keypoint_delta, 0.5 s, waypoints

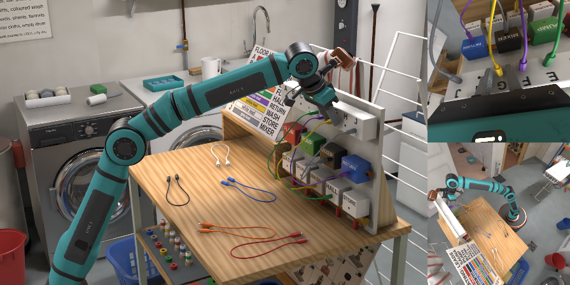R 326 592 1644, 45 87 21, -41 0 91, 29. Camera 932, -2 37 93, 100 4 0

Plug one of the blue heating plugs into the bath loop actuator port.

R482483491504499495500499504
